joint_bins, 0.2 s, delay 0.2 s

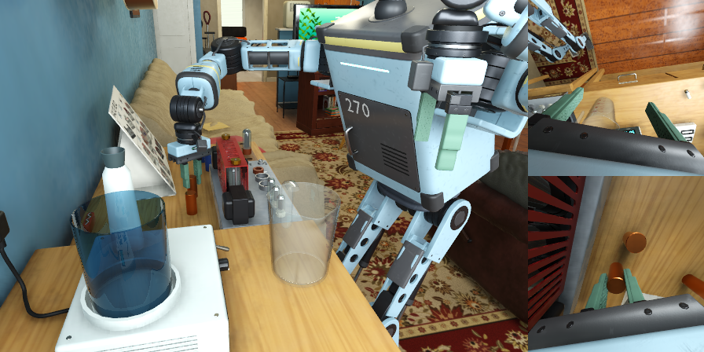R joints 113 40 -111 93 -90 69 -57, 521 -234 66, 0 0 -100, 94 34 0, 28. L joints 131 79 -79 128 -68 111 -162, 327 364 332, 0 0 -100, 57 82 0, 110. Torso joints 449. Base. Camera 757 692 496, -41 -82 -40, -90 44 1

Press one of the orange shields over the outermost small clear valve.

139 111 136 120 140 141 135 51 129 128 129 128 129 129 128 255 127 128 128 128
